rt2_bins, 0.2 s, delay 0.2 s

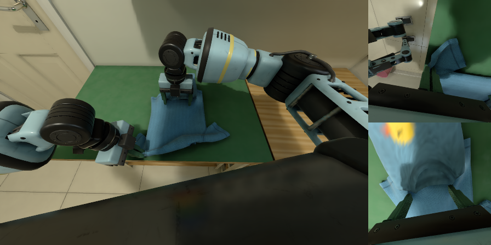R 550 -56 39, 0 0 -100, -26 -96 0, 90. L 363 103 32, -7 -34 -94, 97 -24 1, 3. Base. Camera 212 -14 430, 51 -11 -85, -20 -98 0

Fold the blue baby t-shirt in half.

0 128 128 128 128 128 128 46 122 130 128 128 128 128 251 128 128 128
